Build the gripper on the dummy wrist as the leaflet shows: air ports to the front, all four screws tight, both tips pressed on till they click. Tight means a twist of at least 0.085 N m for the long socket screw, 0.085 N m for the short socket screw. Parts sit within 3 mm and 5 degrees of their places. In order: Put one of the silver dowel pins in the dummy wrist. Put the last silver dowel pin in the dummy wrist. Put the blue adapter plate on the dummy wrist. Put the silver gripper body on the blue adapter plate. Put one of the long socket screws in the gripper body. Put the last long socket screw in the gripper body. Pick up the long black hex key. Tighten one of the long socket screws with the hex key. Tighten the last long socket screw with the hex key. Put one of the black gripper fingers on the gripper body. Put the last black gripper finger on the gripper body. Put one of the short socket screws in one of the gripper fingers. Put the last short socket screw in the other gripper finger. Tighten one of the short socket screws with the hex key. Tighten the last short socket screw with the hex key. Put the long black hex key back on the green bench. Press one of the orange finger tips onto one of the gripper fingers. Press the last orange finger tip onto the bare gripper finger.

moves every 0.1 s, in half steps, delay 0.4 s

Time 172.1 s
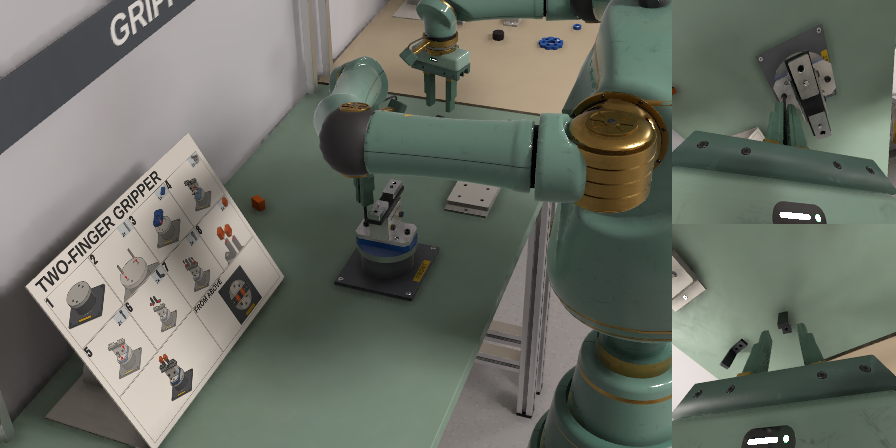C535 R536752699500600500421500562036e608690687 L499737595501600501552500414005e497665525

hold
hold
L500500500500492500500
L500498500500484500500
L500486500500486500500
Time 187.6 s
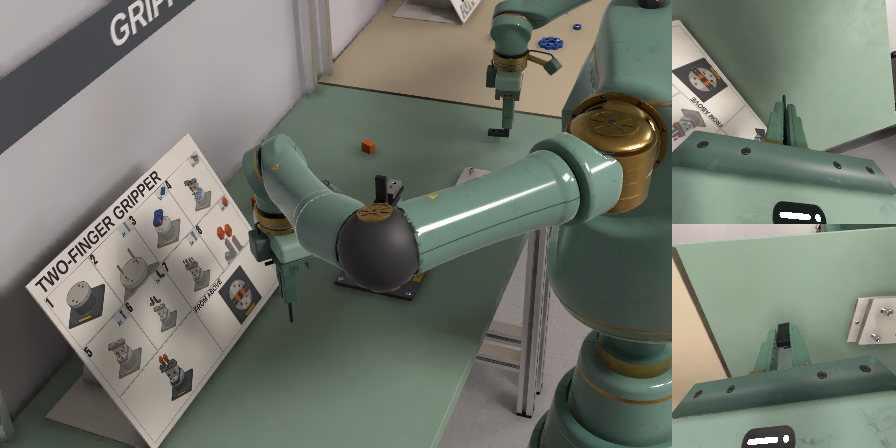C535 R569756687500600500477500403017e635671690 L471731528500600500541500409005e504663464

R438462402500550500500
R438460402500550500500
R438460404500552500500
R438462404500552500500
R439462404498550500500
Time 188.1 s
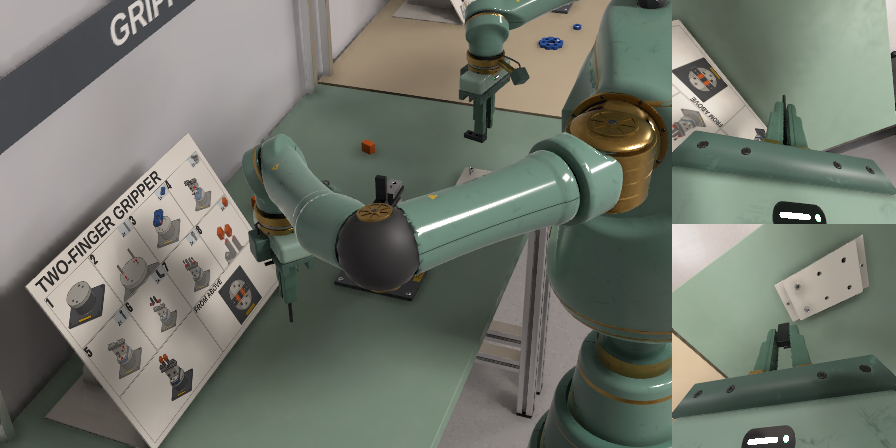C535 R553745663500600500437500422017e619676691 L471731528500600500541500409005e504663464

R438462402498550502500
R440460404500550502500
R440460404500550500500
R439462404498550500500
R441462406500550502500e414480428
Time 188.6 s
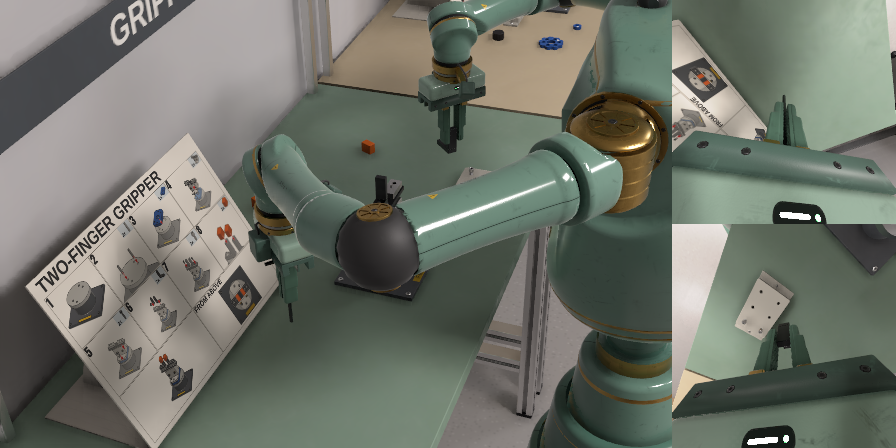C535 R536735637500600500408500461017e591682685 L471731528500600500541500409005e504663464

R446466413500546502500e425466433
R452472425498540502500e439470437
R460482437498532502500
R468490450498526502500
R479504469500518500500e481496471
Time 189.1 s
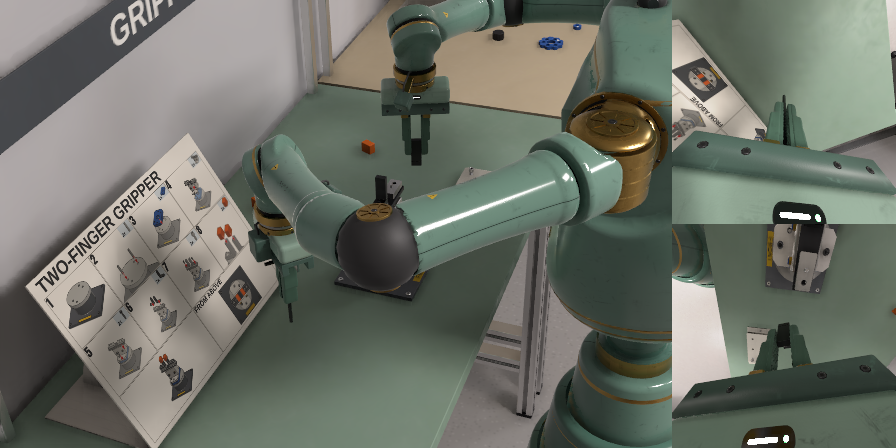C535 R519724611500600500400500508017e564681667 L471731528500600500541500409005e504663464

R490512485500508500500e490496485
R497510496e498500498
Re500500502
R502500500
hold
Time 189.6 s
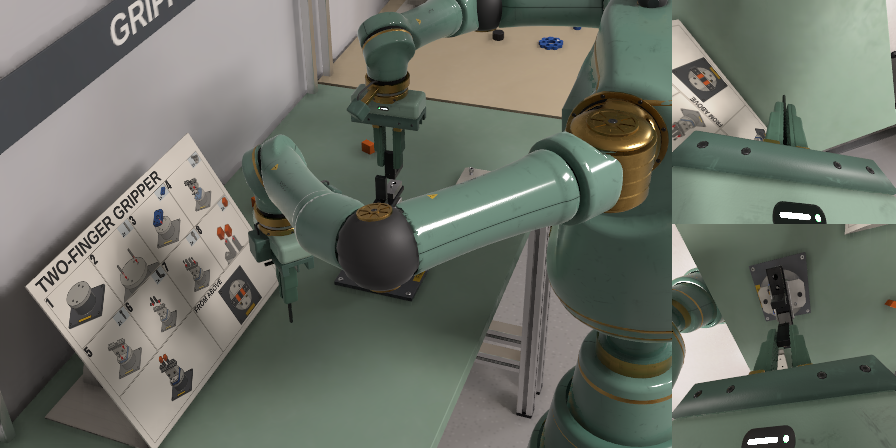C535 R509720595500600500407500536017e552676653 L471731528500600500541500409005e504663464

R500498500500502500500
R500498500
hold
hold
R502502500
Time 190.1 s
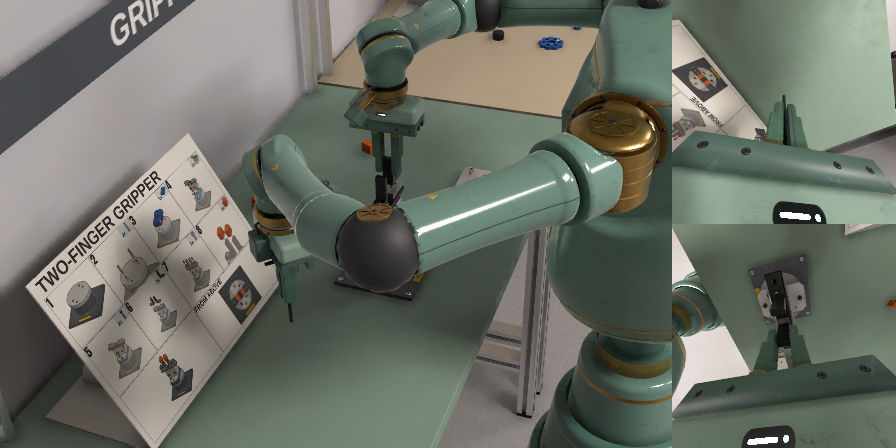C535 R509722594500600500407500537017e552676653 L471731528500600500541500409005e504663464

R502506498498500502500
R501508496
R500508498
R500506500
R502504500
R502504500
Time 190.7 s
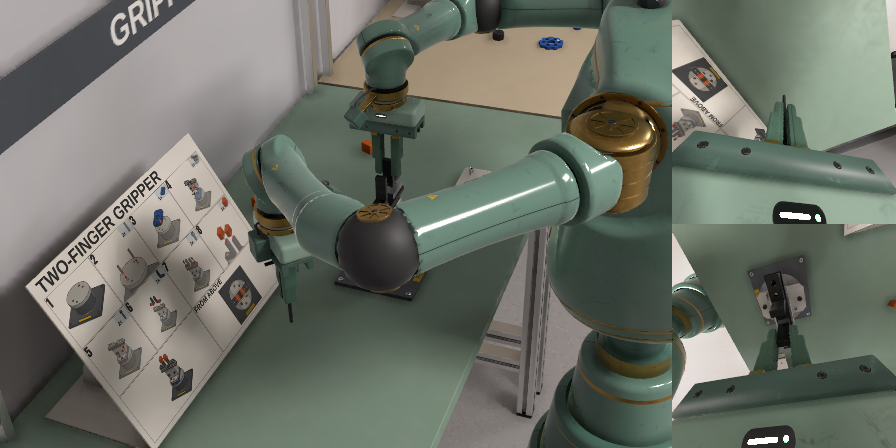C535 R509723594499600499407500538017e552677653 L471731528500600500541500409005e504663464

R500504500
R500504500
R502504500
R502506500
R500504500
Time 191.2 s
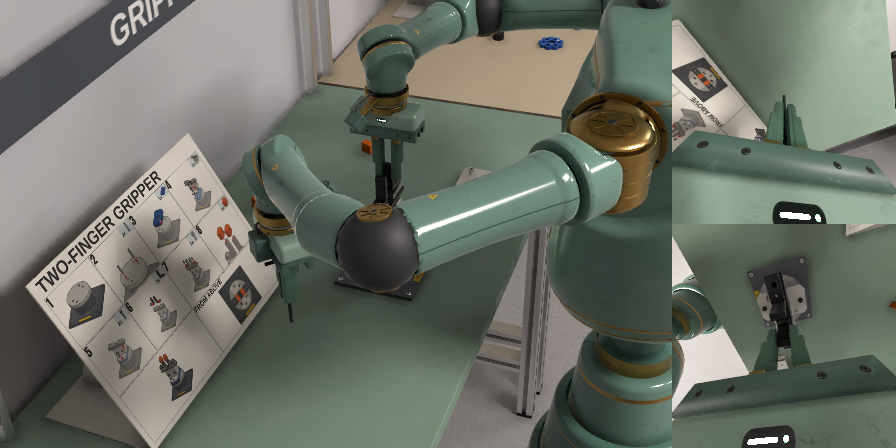C535 R509725594499600499407500538017e552678653 L471731528500600500541500409005e504663464

R500502500
hold
hold
R502500500500500500515
R502500500500500500512
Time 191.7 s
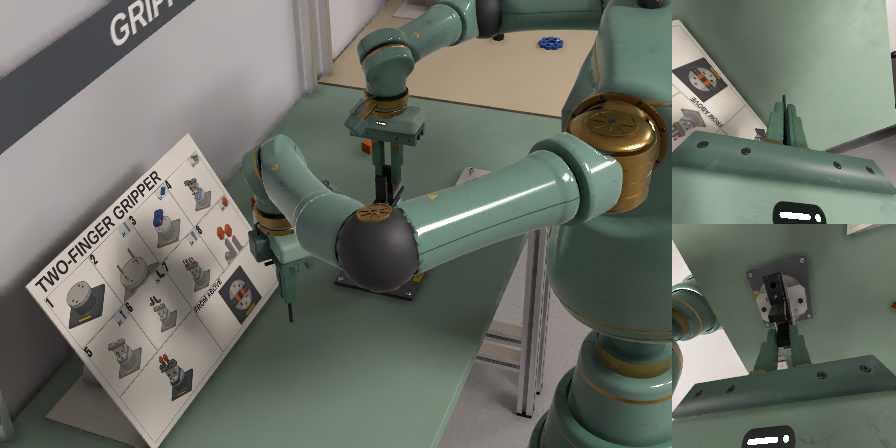C535 R508726594499600499407500538017e552679653 L471731528500600500541500409005e504663464

hold
hold
R500490500
R500472500
R507458505500496500500
R517456518500490500500
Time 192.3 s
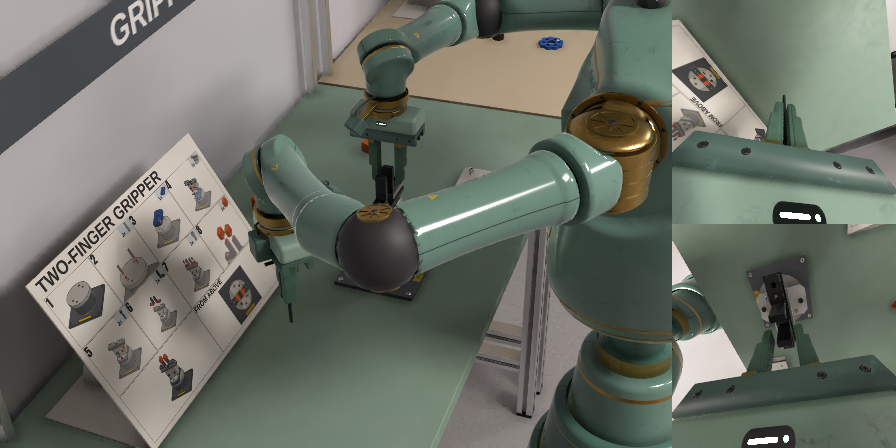C535 R509726594499600499407500538029e552679653 L471731528500600500541500409005e504663464

R532476539500482500500
R552516563500470500500
R565548577500462500497
R569558580500460500507
R567558579500460500500
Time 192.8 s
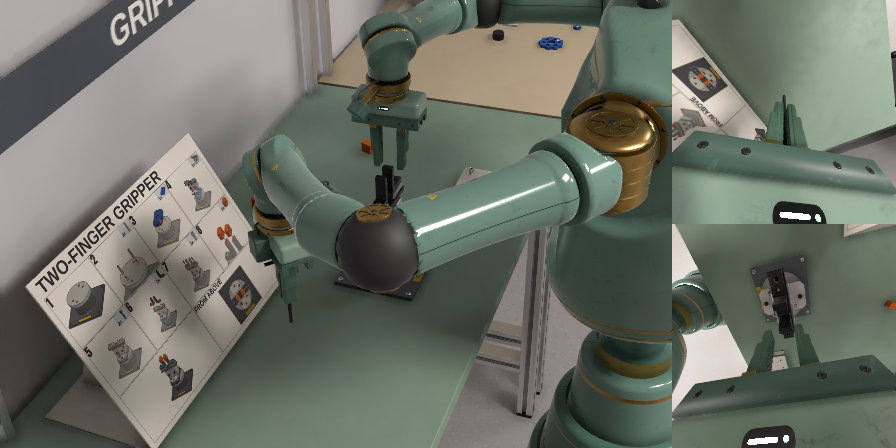C535 R510718595499600499406499534029e553674655 L471731528500600500541500409005e504663464

R567558579502460498500
R569560578502460498500
R567558579500460500500
R567558579500460500500
R567558579502462500500
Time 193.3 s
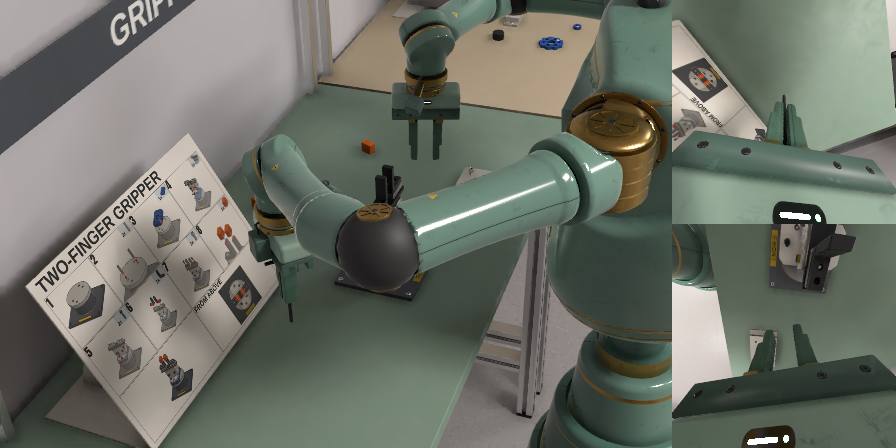C535 R526729615498600498400498501026e571678674 L471731528500600500541500409005e504663464

R562554573502464500500
R557548566502466500500
R549542557502470500500
R540534546500476500500
R530524536500482500500
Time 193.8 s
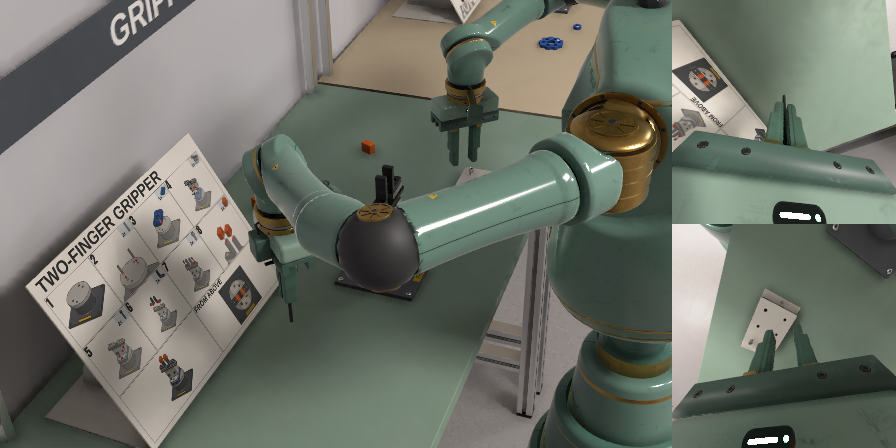C535 R544746637499600499407498463026e598680687 L471731528500600500541500409005e504663464

R522516525500488500500
R513510516500494500500
hold
R502500502
hold
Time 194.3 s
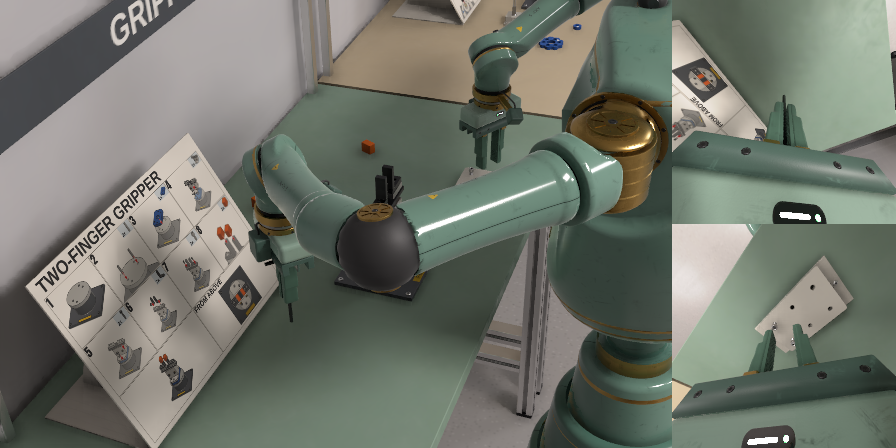C535 R556757651499600499420498440026e615679691 L471731528500600500541500409005e504663464

R500500500
hold
hold
hold
hold
R504514497502500500500
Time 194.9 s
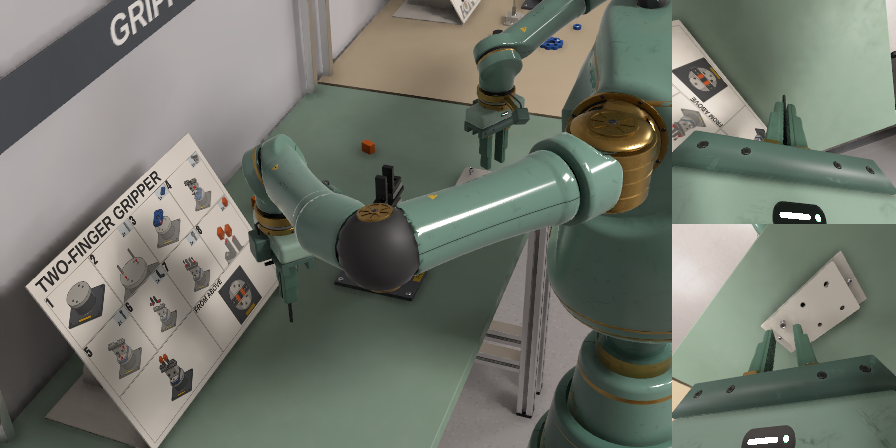C535 R558758653499600499421498438026e617678691 L471731528500600500541500409005e504663464

R505528495
R503528495
R502522498
R502512500
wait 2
R502498500500500500474
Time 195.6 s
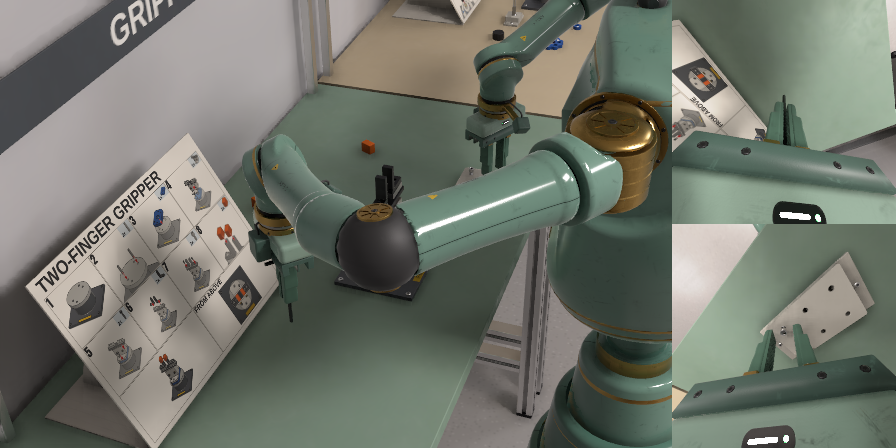C535 R559763653499600499421499438026e616681690 L471731528500600500541500409005e504663464

hold
hold
R500500500
hold
hold
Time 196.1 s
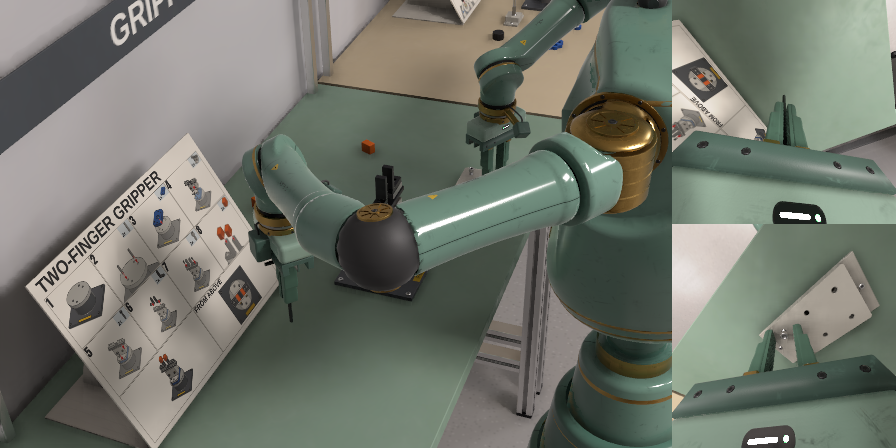C535 R559764653499600499421499438011e616681690 L471731528500600500541500409005e504663464

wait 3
R500500498
hold
hold
R500500500
hold
R500490500
R500470500
R497448494500496500500
R490430487500490498500
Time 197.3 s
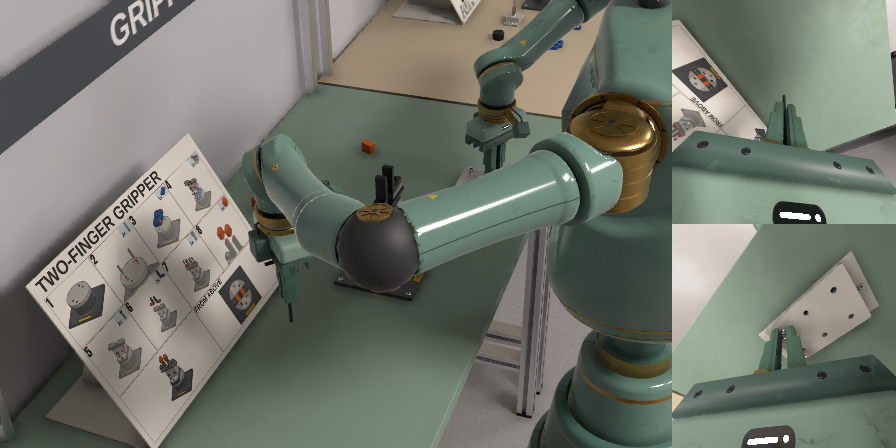C535 R559765653499600499421499438009e616681690 L471731528500600500541500409005e504663464

R475426468500476498500
R457432442500454500500e433484496
R442438424500438500500e401484487
R436446417500434498500e389482479
R436450415500432500500
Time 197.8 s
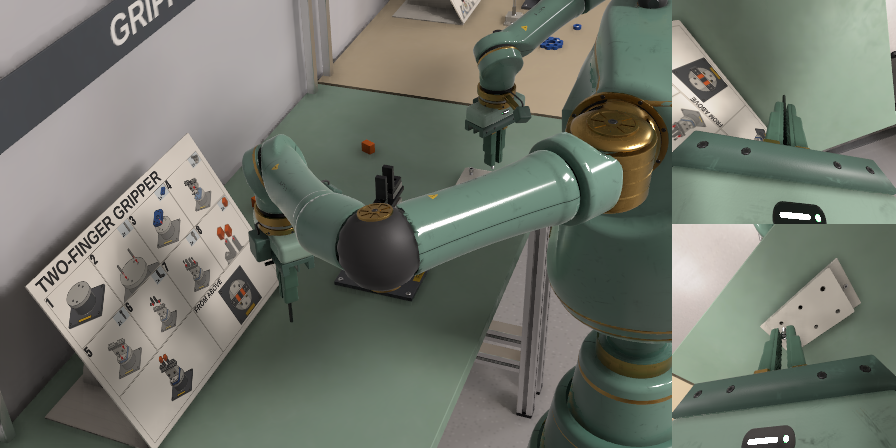C535 R558754651499600500423499436009e616678691 L471731528500600500541500409005e504663464

R436450415500430500500
R436450415498432500500
R434450415498432500500
R434450415498432502500
R436448415498430502500
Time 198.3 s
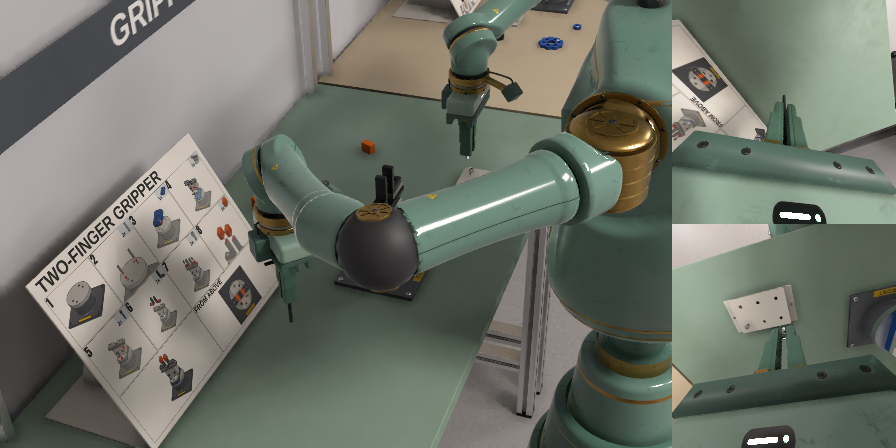C535 R543738632500600500469500405009e591673687 L471731528500600500541500409005e504663464

R436448415500430502500
R436450415500432500500
R436452415498432500500
R436452417498432502500
R442472424498436502500
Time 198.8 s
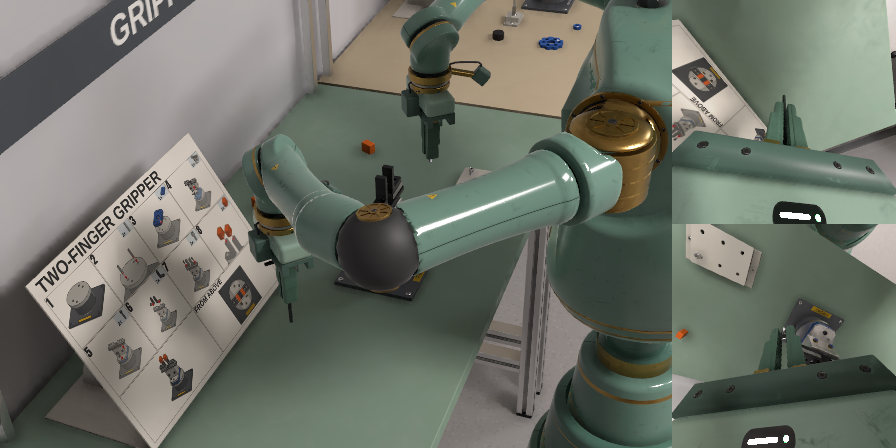C535 R525724609500600500534500406009e564663670 L471731528500600500541500409005e504663464

R449508435498446502500
R465536455498462502500
R482550478498480502500
R493548495
R500536500500498500500
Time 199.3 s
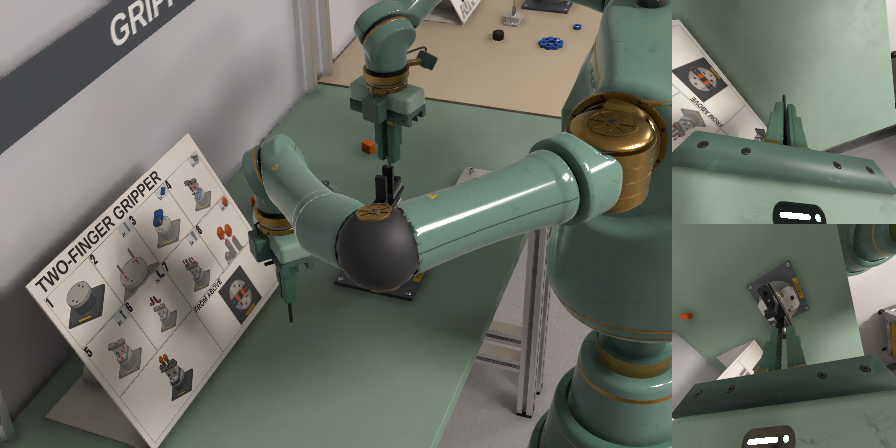C535 R508712586501600500584499445009e548652647 L471731528500600500541500409005e504663464

R500520502
R500510502
hold
hold
hold
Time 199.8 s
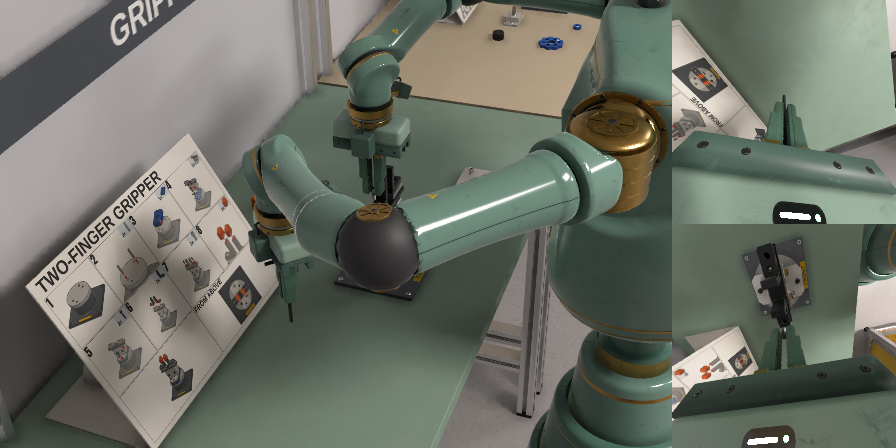C535 R503723579500600499593500462009e544658639 L471731528500600500541500409005e504663464

hold
hold
R502502502
R503504504500500502500
R505506503
R505506503
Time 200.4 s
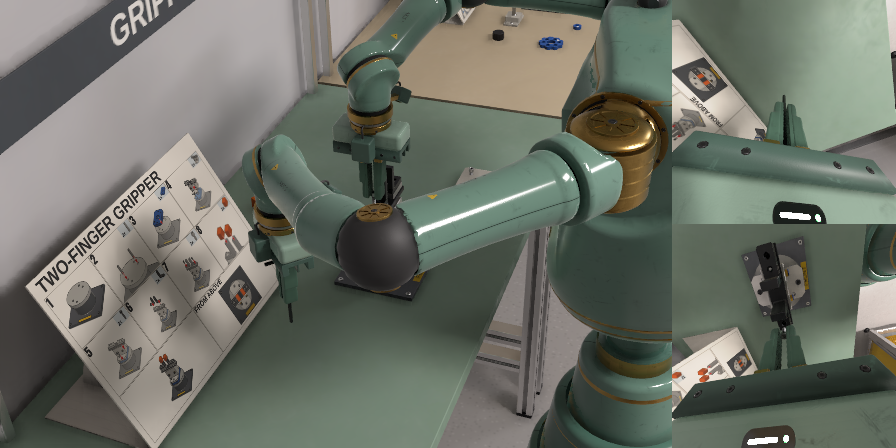C535 R503724579500600500593500462009e544659639 L471731528500600500541500409005e504663464

R502506502498498500500
R502506500
R502504500500500500500
R500504500
R500504500
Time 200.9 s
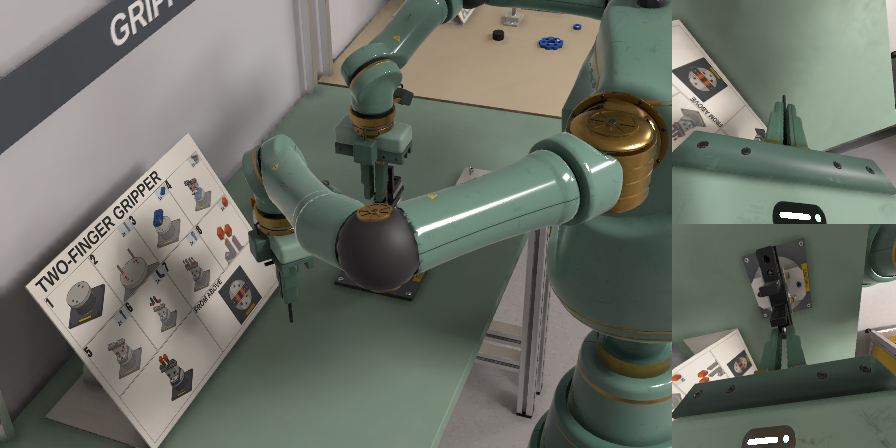C535 R503726580499600500593500462009e545659640 L471731528500600500541500409005e504663464

R502504500
R502506500
R500508500
R500508500
R502508500
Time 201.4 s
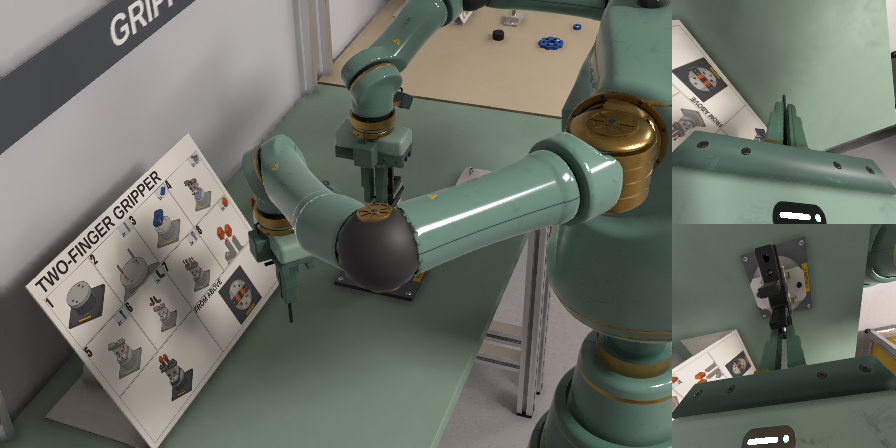C535 R503727580499600499593500463009e545661640 L471731528500600500541500409005e504663464

hold
hold
R500500500500500500514
R500500500500500500507
R502496500
